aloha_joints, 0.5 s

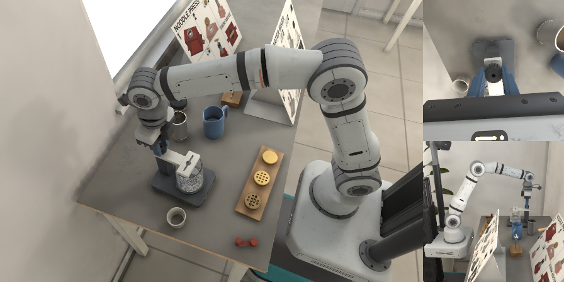R joints -17 23 84 0 72 -160, 594 163 160, 0 0 -100, -6 -100 0, 27. Torso joints 317. Base. Camera 312 505 794, 21 -54 -82, -93 -37 1
[-0.295, 0.409, 1.468, 0.004, 1.263, -2.789, 0.25, 0.317, 0.000, 0.000, 0.000]

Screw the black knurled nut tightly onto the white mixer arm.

[-0.295, 0.412, 1.473, 0.004, 1.255, -2.789, 0.00, 0.317, 0.000, 0.000, 0.000]
